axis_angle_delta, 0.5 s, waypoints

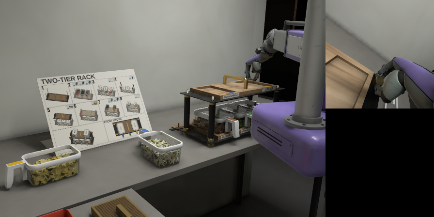R 774 -132 1001, 0 0 -100, 96 28 0, 19, tips 12 34 120, 25 66 123, 6 69 124, -9 30 74, -16 31 64. Base. Camera -608 609 1274, 94 -20 -27, -21 -98 0

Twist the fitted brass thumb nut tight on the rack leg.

position: -0.2 0.3 0.0; rotation: -0.02 0.01 -1.00 31.5; gripper: 0.2; thumb: 1.0 2.7 -1.3; index: -0.4 -1.7 -0.5; middle: -0.1 -2.4 -1.1; ring: 0.0 -0.2 -0.7; little: 0.0 -0.1 -0.5
base: 0.0 0.0 0.0
